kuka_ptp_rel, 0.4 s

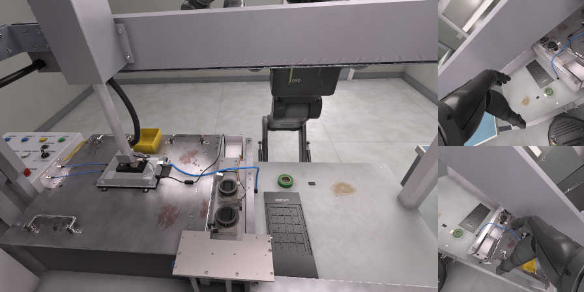R joints 15 128 34 111 -57 81 -142, 328 -287 1273, 0 0 -100, 100 0 0, 96, tips 15 -12 123, 24 105 124, 6 106 125, -10 39 69, -21 39 61. L joints 135 11 -64 99 99 -115 92, 301 -23 1278, 0 0 -100, -100 0 0, 96, tips 15 12 123, 21 -106 124, 4 -106 125, -13 -107 122, -28 -104 102. Torso joints 262. Camera 1096 -268 1488, -78 -11 -62, -9 99 -6

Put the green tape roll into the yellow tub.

R: PTP_REL {A1 1.44, A2 -2.11, A3 -1.84, A4 0.28, A5 -1.28, A6 0.69, A7 1.21}
R: SET_little({little_x -0.3, little_y 0.0, little_z -1.4})
L: PTP_REL {A1 0.02, A2 -0.08, A3 -0.02, A4 -0.06, A5 -0.01, A6 0.00, A7 0.00}
